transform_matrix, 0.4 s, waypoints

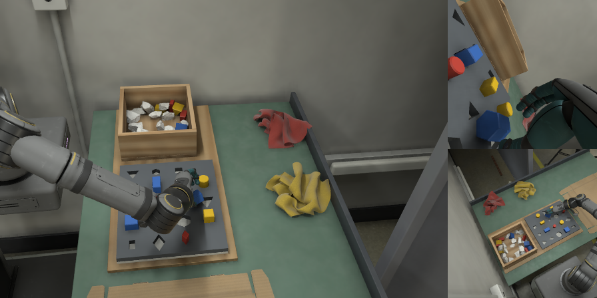R 501 -130 87, 41 31 -86, 10 92 38, 42, tips 13 12 104, 18 67 105, 4 67 105. Base. Camera 421 -851 897, 15 72 -67, 99 -16 5
matrix: -0.908 0.097 0.407 0.501 0.238 0.920 0.312 -0.130 -0.344 0.380 -0.859 0.087; gripper: 0.042; thumb: 0.013 0.012 0.104; index: 0.018 0.067 0.105; middle: 0.004 0.067 0.105
base: 0.000 0.000 0.000

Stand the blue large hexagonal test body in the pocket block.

matrix: -0.813 -0.410 0.413 0.501 -0.119 0.812 0.571 -0.136 -0.570 0.415 -0.709 0.083; gripper: 0.043; thumb: 0.012 0.012 0.104; index: 0.018 0.067 0.106
